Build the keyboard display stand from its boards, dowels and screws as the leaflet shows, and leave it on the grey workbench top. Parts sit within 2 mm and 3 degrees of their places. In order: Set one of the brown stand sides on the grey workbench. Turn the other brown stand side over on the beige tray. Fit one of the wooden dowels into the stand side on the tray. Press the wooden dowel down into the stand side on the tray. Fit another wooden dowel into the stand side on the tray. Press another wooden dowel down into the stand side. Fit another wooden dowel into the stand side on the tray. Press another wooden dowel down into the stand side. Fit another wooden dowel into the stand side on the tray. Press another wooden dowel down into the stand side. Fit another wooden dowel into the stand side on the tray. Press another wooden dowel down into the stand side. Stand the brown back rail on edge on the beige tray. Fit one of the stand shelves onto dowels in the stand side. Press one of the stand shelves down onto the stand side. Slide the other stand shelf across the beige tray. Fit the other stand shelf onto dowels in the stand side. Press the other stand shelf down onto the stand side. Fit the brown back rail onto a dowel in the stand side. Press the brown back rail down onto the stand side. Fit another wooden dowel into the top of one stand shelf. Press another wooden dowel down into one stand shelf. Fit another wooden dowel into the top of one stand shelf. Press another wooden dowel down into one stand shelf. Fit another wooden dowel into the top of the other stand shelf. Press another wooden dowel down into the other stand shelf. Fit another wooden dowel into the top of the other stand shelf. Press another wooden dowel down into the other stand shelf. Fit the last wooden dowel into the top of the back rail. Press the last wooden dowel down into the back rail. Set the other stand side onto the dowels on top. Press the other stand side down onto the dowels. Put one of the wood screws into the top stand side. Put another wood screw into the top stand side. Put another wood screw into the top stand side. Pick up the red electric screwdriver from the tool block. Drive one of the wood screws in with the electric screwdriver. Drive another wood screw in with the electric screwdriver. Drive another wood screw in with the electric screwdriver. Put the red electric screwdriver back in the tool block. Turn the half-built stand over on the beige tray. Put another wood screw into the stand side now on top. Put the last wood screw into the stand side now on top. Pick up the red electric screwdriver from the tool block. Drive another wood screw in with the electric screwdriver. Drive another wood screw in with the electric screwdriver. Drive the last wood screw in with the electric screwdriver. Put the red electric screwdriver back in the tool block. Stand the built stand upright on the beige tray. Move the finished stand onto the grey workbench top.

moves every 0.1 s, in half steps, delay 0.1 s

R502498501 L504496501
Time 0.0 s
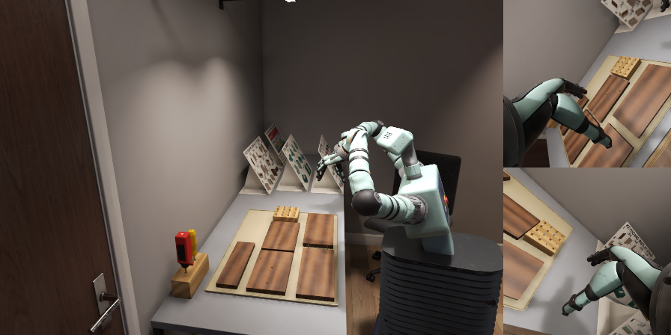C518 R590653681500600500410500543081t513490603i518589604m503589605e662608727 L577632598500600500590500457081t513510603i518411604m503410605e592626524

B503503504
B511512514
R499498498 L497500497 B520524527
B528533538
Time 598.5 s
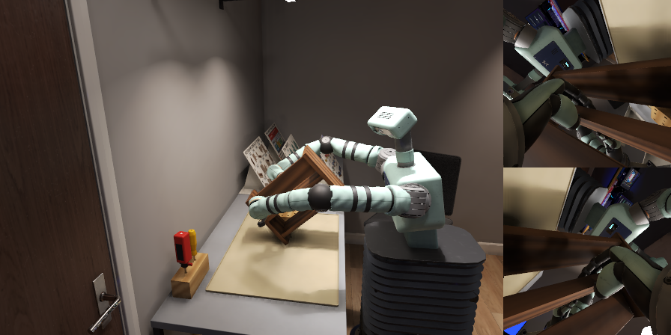C518 R540662629481525405598499480000t484538593i517536600m503550605e588618687 L534662605520525595402501521000t484460593i517462600m503448605e553622527

Lt534466477i499519485
hold
R491516502504500509500 L490516499501498511500
R493512502506500523500 L492512498504498522500
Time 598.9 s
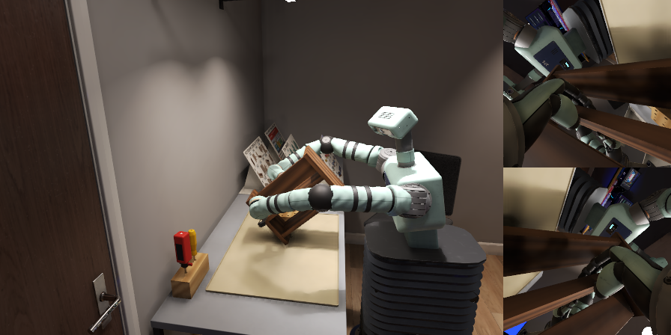C518 R540662629481525405598500480000t484538593i517536600m503550605e588618687 L535662605520525595402500520000t484460593i517462600m503448605e553621526

R494508500508500531500 L494508498506500531500e505474483
R494504500508502536500 L494504498506500535500e505470483
R496500501508502536500t534535478i499478483m502481489 L496502499508498538500
R498498499508500536500t534536477i499476481 L498498499508498538500i499523483m502521489
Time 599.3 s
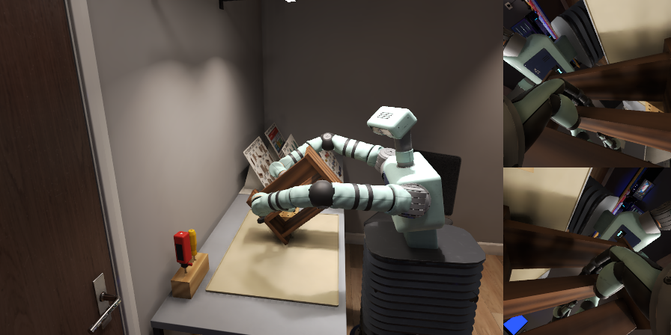C518 R540662630476525406596520480000t485537594i517540602m503551606e592613691 L535661605515525596404481520000t485462594i517459602m503448605e555616522

R499496498508500538500 L501496498506500537500
R499492498508500538500t533537475i498473479 L502494501508500538500t533462474i498526481
R501490496508500538500e519472512 L500490500508500538500i498528479
R506484495508500538500 L504484499508500538500
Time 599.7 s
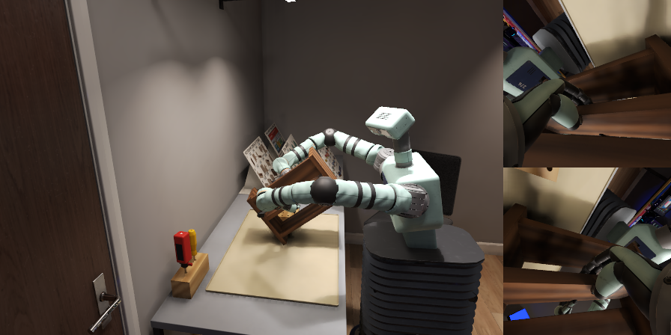C518 R539662630470523407589543482000t486536595i517538601m503551606e596608695 L534661605509523597411457518000t487461595i518459602m503447607e557611516

R513480498508500538500t531533478i499482485m501480488 L514480496508500538500t531467477i499519485m501523486
R518478497505500533500t532531481i499489492m498477487 L518478495508500531500t533471481i500509495m498525487e512478481
R513482499504500528500 L514480496508500529500e508484486
R508486500504498528500 L507486496508502529500t532471481i499510492e509490490
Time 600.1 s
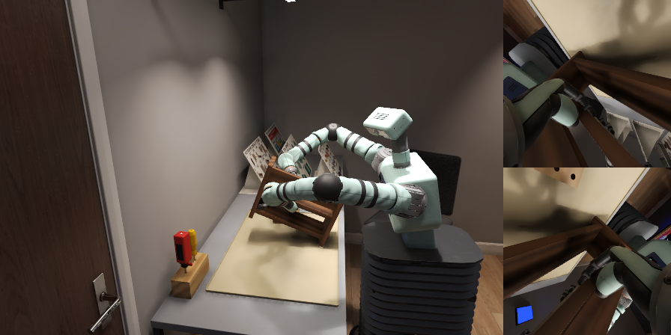C518 R539659629464520409575564484000t486545590i516527594m506551605e601603698 L535659605502520598424437515000t486453590i517472595m507448606e559606512

R502492499503498524500t533530480i499486489m499476487 L502490499506502523500i499512490e505496491
R501496498t533531479i498484487m499475486 Lt534468479m499525486e499506498
hold
Rt534532478i498483485
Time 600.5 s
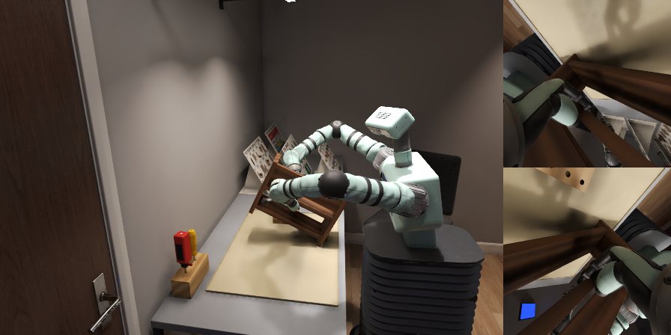C518 R540658630461517410565575486000t485544591i516528598m505551606e605602700 L536657604499518598434426513000t485454591i516470597m505449607e561603509

Lt534468477i499515488m499526485
R505494497 L504496499
hold
hold
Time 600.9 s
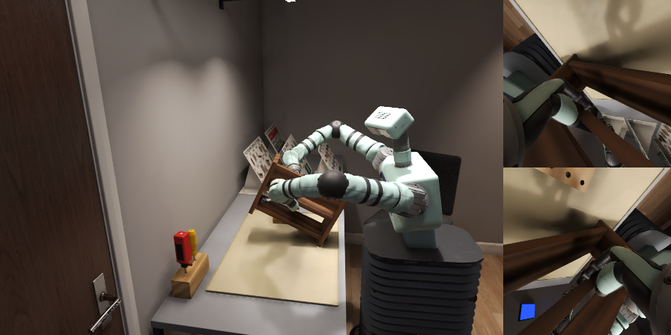C518 R540658630461518409566574486000t485544591i516528598m505550607e605601700 L535657604499518598434426513000t485454591i516470597m506449607e561603509

hold
hold
hold
hold
R496500499499498502500 L496500501504502501500
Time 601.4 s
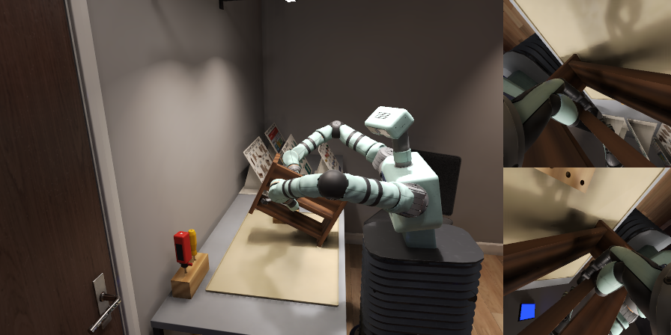C518 R540658630461518409566574486000t485544591i516528598m505550607e605601700 L535657604500518598434426513000t485454591i516471598m506450607e561603509

R489504501499498498500 L487506501502502499500
R481510501497498495500 L480512503502502494500
R476514503496498493500 L476516505502502492500
R474518503496500491500 L472520504503502490500
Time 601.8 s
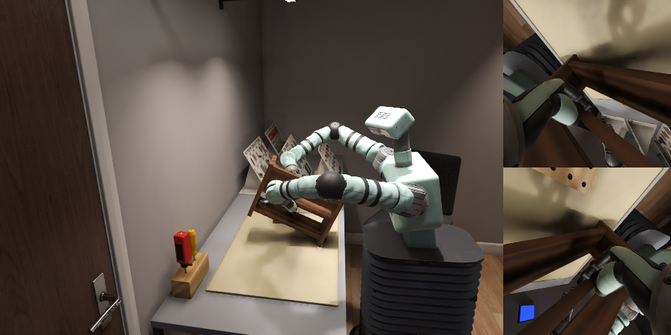C518 R536660630463519409570570486000t485544591i516528598m505550607e600605697 L532660605501519598430430514000t485454591i516470598m506450607e559607513

R472520502496500491500 L472522504501502490500
R474522503496498491500 L474524505501502490500
R474522503496500491500 L474524505503502490500t535467477i499516486m499525485
R477524502496500491500 L476524503503500490500
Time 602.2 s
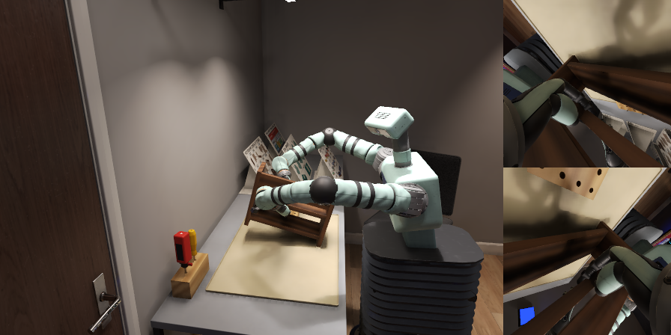C518 R531665632465522409577562485000t485543591i516529598m505550607e594610693 L526665606503521598423438516000t485454591i516470598m506450607e556612519

R479524502496500493500t534534477i498481484m500475485 L478524504503500490500
R481522501495500494500 L480522503502502492500
R483520501495500494500 L484520504502500494500
R487516501497500497500 L487518502504500495500
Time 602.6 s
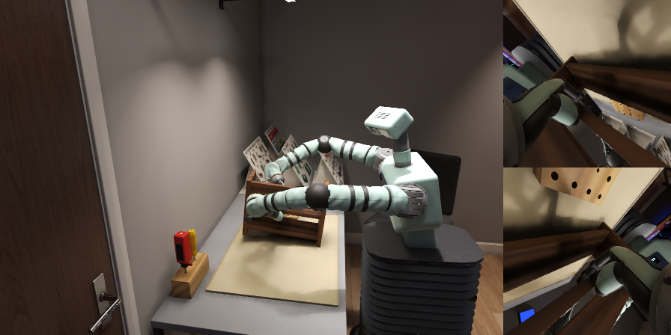C518 R524672633468524408584551484000t484543592i516529599m505549607e586620685 L519672607506523597416449518000t484455591i516470598m505450607e553622528

R490512499499500498500t535535476i498480482m500475485 L491514502505500497500
R494508498498500499500 L493510502504500499500t535465476i499517485
R497506497498500501500 L496506501504500501500
R499502498497500503500 L500504500503500503500
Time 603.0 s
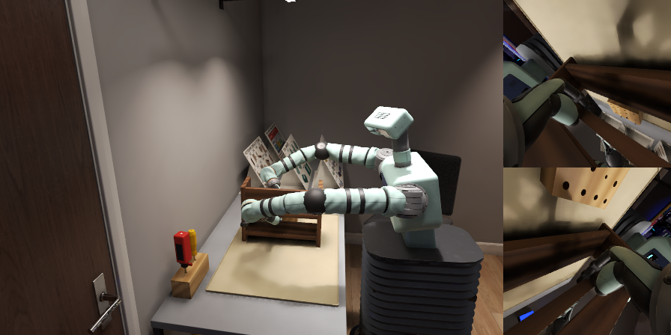C518 R522676633470525408587546484000t484543592i516529600m505549607e584624682 L517676608508523597413454518000t484455591i516469599m505450607e553627533

R501500498 L502500501505500504500
hold
L502498501
hold
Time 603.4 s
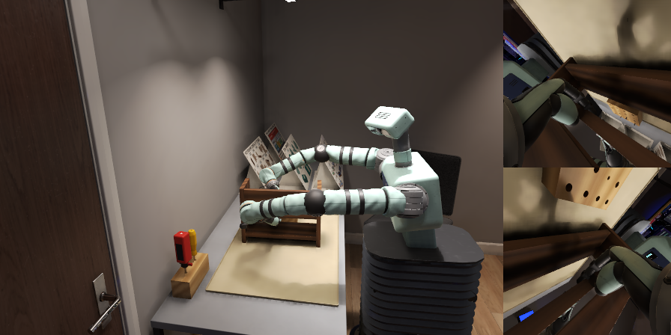C518 R521677633470525408588544483000t484543592i516529599m505549607e583626680 L516677608508524597412456518000t484455591i516469599m505450607e553629535

hold
R501500496t533533480i498483486m500478486 L502502501t534468481i499514489m499522487
Rt528517497i500501499m499491494 Lt529484497i500498499m499510493
Rt526491510i502521505m499507498 Lt526509510i501478506m499495498
Rt526477512i503529506m499512498 Lt523524512i501473506m498489498
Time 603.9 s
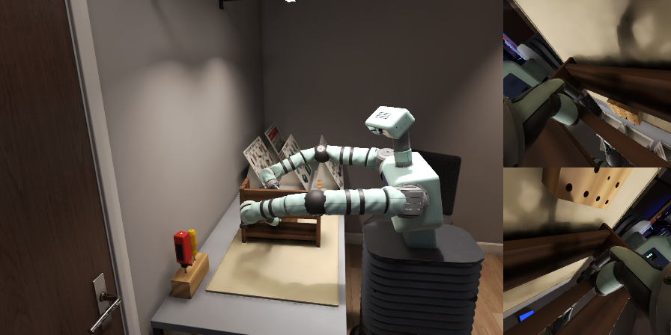C518 R521677633470525408588545483000t484542592i516530600m504549607e583627680 L516677608508523597412456518000t484456592i517469599m505450607e553629535

Rt529474511i500530504m499511498 Lt528528511i501471505m498490498
Rt528481505i499517501m499507498 Lt527521506i501485502m498493498
Rt528491501i499506500m499503498 Lt529512502i501495501
Rt528498500m499501499 Lt529503500i500501500m499498499
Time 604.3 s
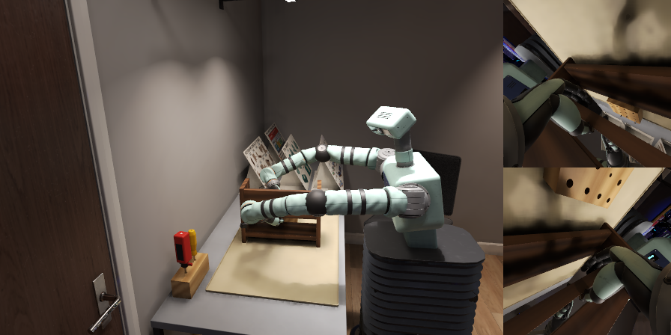C518 R521676632469523408586547483039t502511603i518562605m504563605e583627680 L517676608507521597413453517039t501489603i518438605m503438605e553630535

R503506503503500505500t519508501m499502500 L502506499500498506500t520493501i500501500m500498500
R508506502505500518500t511529496i500489497m500494499 L507506498501498519500t511473498i499509498m500505500
R510506501507500527500t510549484i499476492m500487497e522466533 L510504495502498528500t510453487i499522493m501512498e502464459
R515504500508500531500t513562466i499467484m501480494 L514502496505500533500t513439470i499532485m501519494
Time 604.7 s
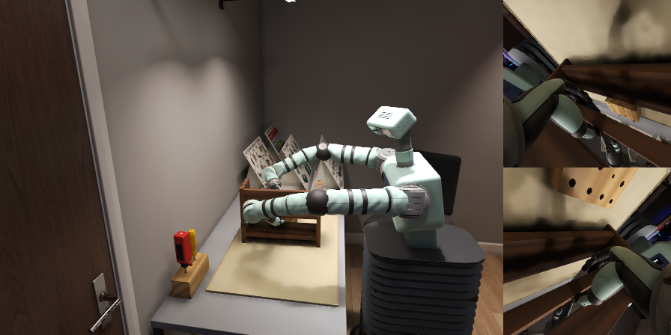C518 R522676632468521408582555484041t508508604i518559605m503564604e584624683 L517676608505520598418445515042t507493604i518440605m503437604e553627531

R521502500510500532500t515554469i499478488 L521502493505500533500t515444467m501516494
R521502500510500532500t519542477i500488494m500487496 L523502494503500532500t518455474i500513493m500514495
R523500500508498531500t521533485i499493497m499492497 L523500492503500532500t520465483i499508497m499509497
R527498500507498533500t521527489i500497499m499496498 L528498491505500535500t517470488i500504499m499505498
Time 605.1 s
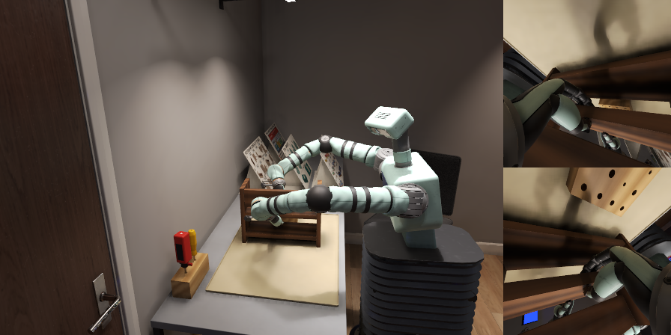C518 R523675632462517409565575487009t498527601i517543600m504554603e590617691 L518675608499516599434425512009t498473601i517458600m505447603e554619521

R528498498508498536500t519523493i501500500m500499499 L529498492505500535500t515475492i500501500m499502499
R526496497509498534500t517516496i501503501m500501500 L529496494505500535500t512481495i501498500m500499500
R521498498509500534500t513508499i500506502m500503501 L524498497505500535500t507490498i500495501m500497501
R517500499507500533500t507504500i500506502m499503501 L520498495505498533500t503495499i500494501m500496501
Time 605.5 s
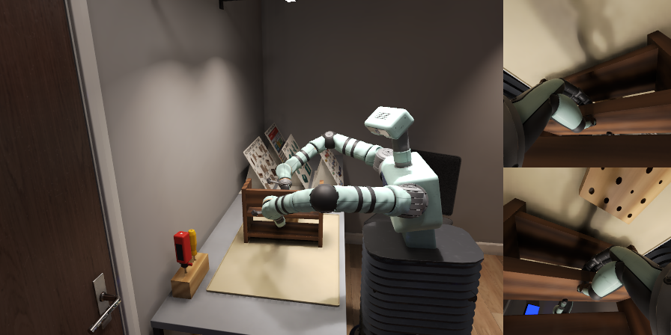C518 R527674632460511409543590492015t509524603i518549603m504556603e597614698 L522674607495511599456410508014t507476603i517452603m504446604e557616513

R516500501507498533500t502502500i500505501m499504501 L518498495505498533500t501497500i500494502m500496501
R515500500507498533500t498502500i500505501m500503501 L516498496506500535500t502499500
R515498500506500535500t497494500i500507501e516502515 L516498496506500535500t504505501i500494502m500499501
R515496498506500535500t497493500i500505501e518502516 L516496496506500535500t504508501i500494501m500498501
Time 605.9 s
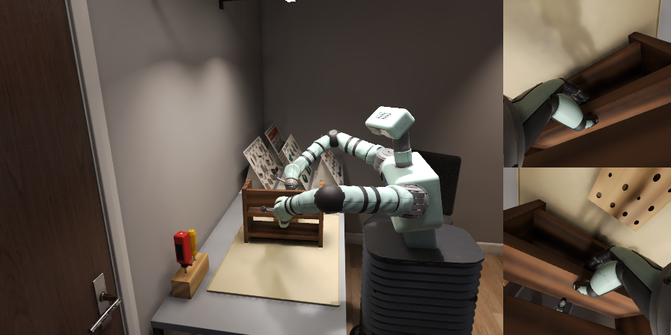C518 R530674631458504409515599498022t514523604i518556605m503560605e604614704 L525674606492504600485401502020t510476604i517445605m504441605e559614506

R513494498505500526500 L513494498505500526500t503508500m500498500
Rt499498500 Lt501504500
L504496499501500502500t499502500
R502498499500500500500t500501500
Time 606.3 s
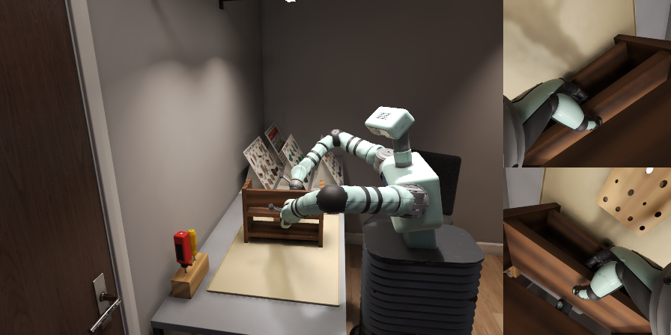C518 R531673631458500409500600500030t512517604i518560605m504560605e606614706 L527673606492500600500400500029t515481604i517439606m504439605e560614504

Lt498503500
Lt498503500
R502496499
Lt497504501
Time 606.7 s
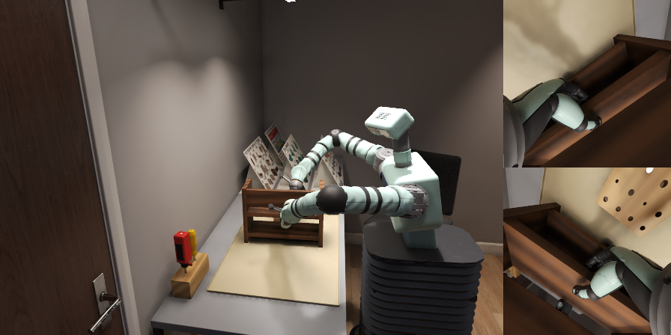C518 R531673631458500409500600500030t512518604i518560605m504560605e606614706 L527673606492499600500400499028t514480604i517439606m504439605e560614504

hold
R504498499 Lt497505501
R513498498 L513498498
R522496496 L524498497498498499500t498504500
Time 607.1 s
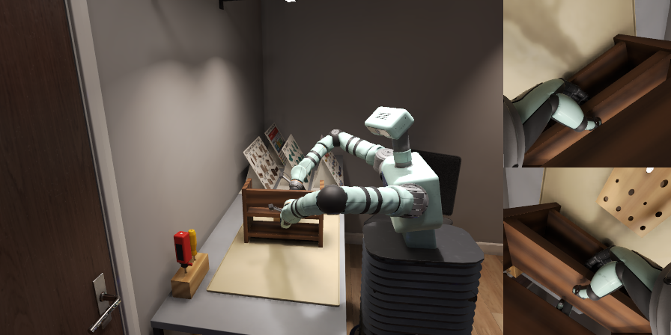C518 R532673631458500409500600500030t512518604i518560605m504560605e606614706 L527673606492499600500400499030t512482605i517439606m504439605e560613504

R520496497 L521496498
hold
Lt499503499
Lt500504499
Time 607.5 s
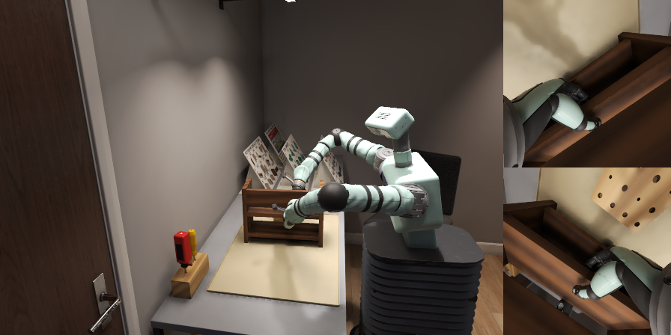C518 R534673631458500409500600500030t512518604i518560605m504560605e607613706 L530673605491500600500400500030t512482605i517439606m504439605e560612504

Rt500502500i500498500m500498500 Lt500498500i500504500m500502500
Rt500505500i500495500m500495500 Lt501497500i500506499m500505500
Lt501497501i500506500
Rt500504500i500495500m500495500 Lt501496500i500506500m500505500
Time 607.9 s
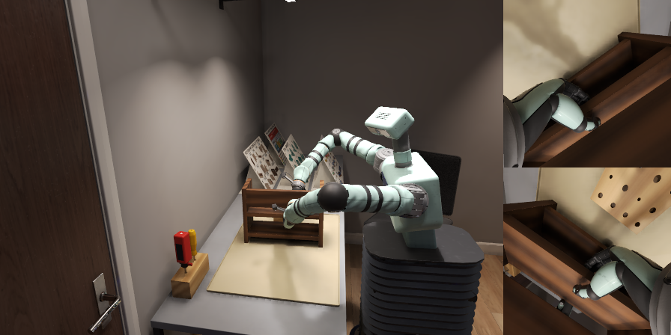C518 R534673631458500409500600500026t513520604i518558605m504558605e607613706 L530673606491500600500400500026t512480604i517442605m504441605e560611504

Rt500504500i500495500m500495500 Lt501496500m500505500
Ri500495500m500495500 Lt500496500i500501500m500505500
Rt500504500i500499500m500501500 Lt500496500m500505500
Rt500504500i500501500 Lt500496500m500499500
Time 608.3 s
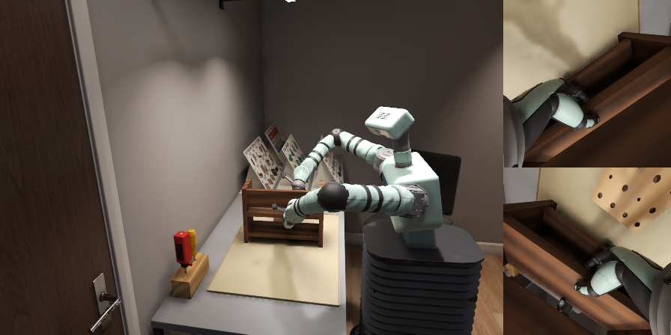C518 R534674631458500409500600500016t513525604i518553606m503553606e607613706 L530673606491500600500400500016t513475604i517446606m504447606e560611504

Rt502517494i499486495m500492497 Lt502483494i500514495m500507497
Rt505535481i499472487m501483493 Lt505464481i499528487m500514493
Rt509546463i498462475m501477488 Lt509453463i498537476m501522488
Ri499464476m501479489 Lm501520489
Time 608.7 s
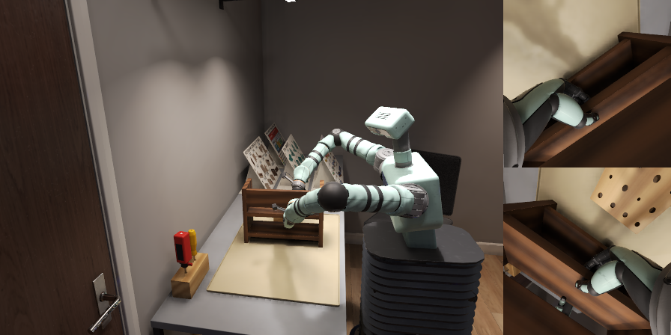C518 R534673631458500409500600500012t513528604i517552605m504553605e607613706 L530673606491500600500400500012t513472604i518448605m504447605e560611504

Ri499463476m500479489 Lt509454463i498536477m502521489
hold
Li498536476
hold
R502490501 L502490499
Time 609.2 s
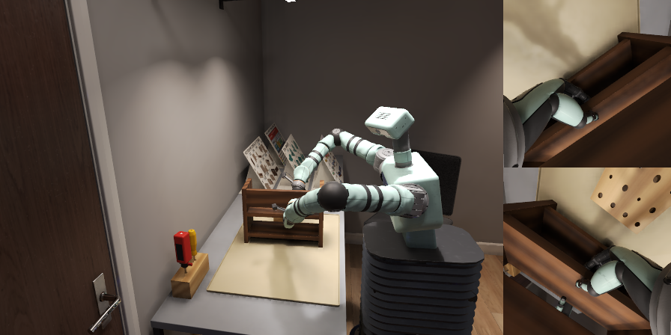C518 R534673631458500409500600501011t513529604i517552605m504552605e607613706 L530673606491500600500400500011t513472604i518448605m502448605e560611504

R502480501 L502482499
R502466499 L504468499i498537476m503522488
R507454498t508544465i498462475m501477488 L509452498
R511448497 L511446497
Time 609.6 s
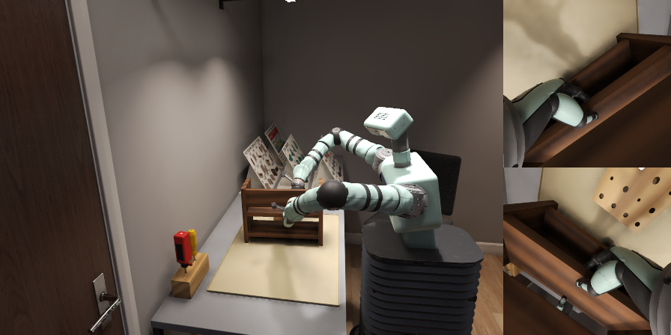C518 R534671631458501409501600501011t514529603i517553606m504553606e608611706 L530671606491501600499400501011t513471603i518447606m502447606e561609504

R511446497 L509444496t506456464i498539474m502522487
R507464498 L507462498
Rm502481489
R502494501
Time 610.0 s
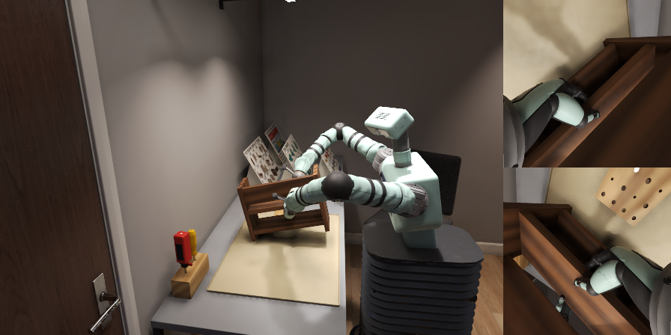C518 R535662630458501409500600501010t517529604i517553606m502550605e610605706 L531662605491501600499400501010t517470603i517446606m503449605e564602504

hold
hold
Rt503545464
Lt503456465m501520489
